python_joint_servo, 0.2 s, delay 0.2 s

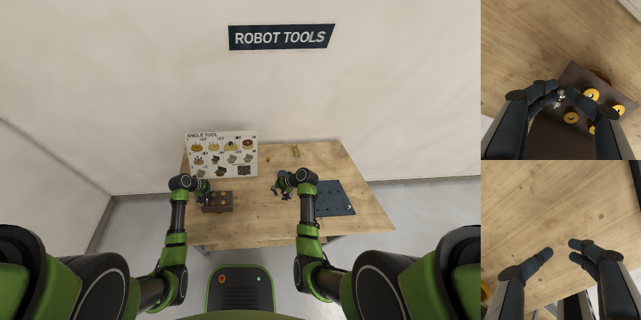R joints 9 3 101 38 -92 110, 502 -218 77, 0 0 -100, -40 -92 0, 23, tips 0 -20 146, 12 20 147, -12 20 147. L joints 5 -1 105 36 -84 117, 489 191 72, 1 0 -100, 50 -86 1, 10, tips 0 14 145, 12 -12 147, -12 -13 146. Torso joints 708. Base. Head 0 52. Camera 109 0 887, 62 0 -78, 0 -100 0
right.servo_j([0.157, 0.048, 1.763, 0.672, -1.599, 1.914])
right.gripper.move(0.023)
right.move_thumb(0.000, -0.020, 0.146)
right.move_index(0.012, 0.020, 0.147)
right.move_middle(-0.012, 0.020, 0.147)
left.servo_j([0.087, -0.023, 1.824, 0.627, -1.472, 2.050])
left.gripper.move(0.010)
left.move_thumb(0.000, 0.014, 0.145)
left.move_index(0.012, -0.012, 0.147)
left.move_middle(-0.012, -0.013, 0.146)
torso.move(0.708)
base.move(0.000, 0.000, 0.000)
head.move(0.001, 0.901)

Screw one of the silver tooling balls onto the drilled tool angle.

right.servo_j([0.157, 0.048, 1.764, 0.672, -1.599, 1.914])
right.move_index(0.012, 0.020, 0.146)
left.servo_j([0.079, -0.043, 1.839, 0.591, -1.404, 2.139])
left.gripper.move(0.008)
left.move_thumb(0.000, 0.013, 0.145)
left.move_index(0.012, -0.012, 0.146)
left.move_middle(-0.012, -0.012, 0.146)
head.move(-0.001, 0.901)
